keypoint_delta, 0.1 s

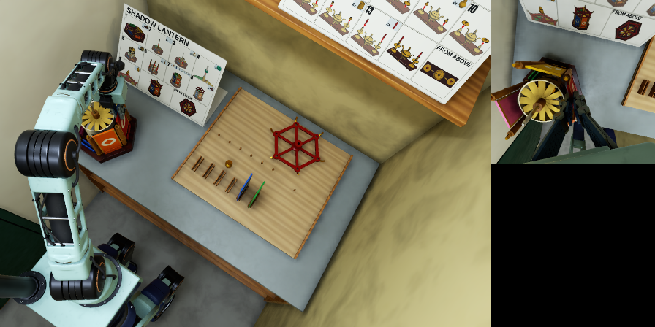R -294 1136 571, 0 100 -1, 100 0 -5, 4. Base. Camera 1321, 11 93 34, 99 -12 0

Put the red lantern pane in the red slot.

R500505500504500500495500500 B500500500
